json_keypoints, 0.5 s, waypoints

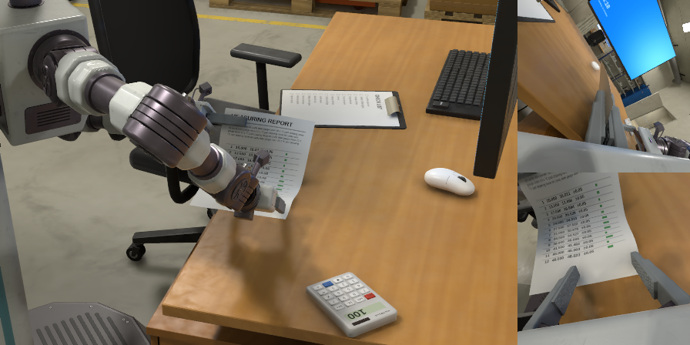R 392 -321 16, 54 55 -64, 71 -70 0, 90. L 487 -111 90, 70 -71 0, -52 -51 68, 2. Camera -318 -1574 913, 43 76 -50, 87 -49 0
{"right": {"points": [327.0, -386.5, 92.1, 352.7, -282.2, 15.5, 430.9, -359.0, 15.5]}, "left": {"points": [402.8, -26.3, 89.7, 481.9, -116.9, 97.0, 493.0, -105.9, 82.3]}}

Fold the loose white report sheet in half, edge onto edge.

{"right": {"points": [335.7, -395.3, 90.8, 361.2, -291.4, 13.5, 439.4, -368.7, 13.6]}, "left": {"points": [383.2, -61.0, 119.1, 461.0, -152.8, 123.2, 474.3, -139.6, 116.2]}}
